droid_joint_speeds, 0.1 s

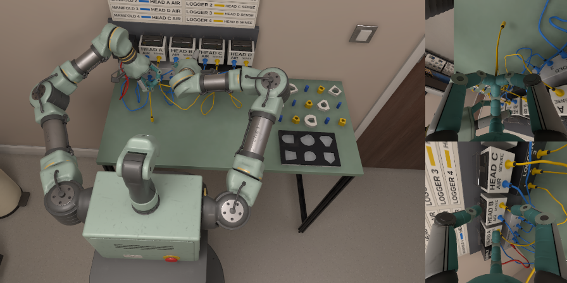R joints 115 22 -111 112 72 -92 -26, 636 -73 1125, 88 -3 -47, -42 41 -81, 60, tips 0 -37 147, 33 19 146, -33 19 147. L joints 90 27 -65 85 -117 114 83, 542 61 1091, 0 -42 -91, 50 78 -36, 0, tips 0 7 134, 7 -4 134, -7 -5 134. Torso joints 352. Base. Camera -284 -134 2035, 53 -3 -85, 2 -100 5

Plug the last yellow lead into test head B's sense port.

[0.09, 0.39, 0.11, 0.18, 0.47, 0.21, 0.03, 0.58, 0.000, 0.000, 0.000, 0.000, 0.000, 0.000, 0.000, 0.000, 0.000, 0.00, 0.01, 0.01, 0.02, 0.00, 0.00, 0.01, 0.92, 0.000, 0.000, 0.000, 0.000, 0.000, 0.000, 0.000, 0.000, 0.000, 0.000, 0.000, 0.000, 0.00]
